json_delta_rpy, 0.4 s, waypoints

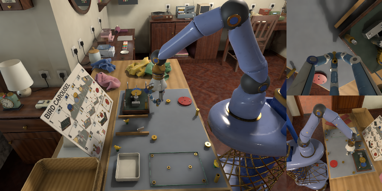R 481 -90 72, 0 0 -100, 29 -96 0, 8, tips 0 -11 146, 11 6 147, -11 7 147. Base. Camera 554 653 648, 0 -81 -58, -100 1 -3

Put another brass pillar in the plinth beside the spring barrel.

{"arm": {"position": {"x": 2.2, "y": -5.0, "z": 19.1}, "rotation": {"roll": 0.0, "pitch": 0.1, "yaw": 0.0}, "grip": 0.00, "thumb": {"thumb_x": 0.0, "thumb_y": 8.6, "thumb_z": -4.4}, "index": {"index_x": -12.0, "index_y": -5.0, "index_z": -6.0}, "middle": {"middle_x": 11.9, "middle_y": -7.8, "middle_z": -7.3}}, "base": {"forward": 0.2, "left": -0.1, "turn_left": 0.0}}
